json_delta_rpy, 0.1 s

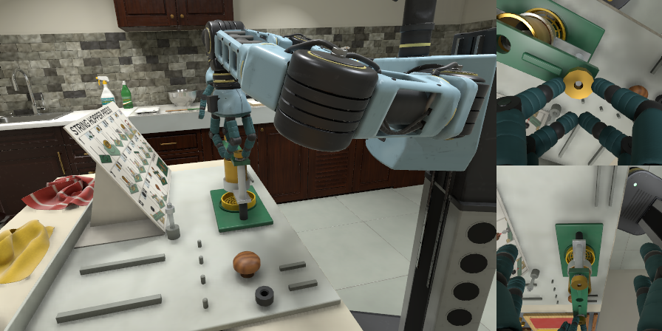R 528 -70 240, -10 24 -97, -92 -38 0, 112, tips 18 -66 131, 19 66 131, -19 66 131, -19 -66 131. L 443 180 197, 0 0 -100, -74 67 0, 22, tips 19 18 131, 19 -20 131, -19 -8 127, -19 7 127. Base. Camera 295 754 377, 19 -92 -34, -98 -18 -4

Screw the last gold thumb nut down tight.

{"left": {"grip": 0.07}}
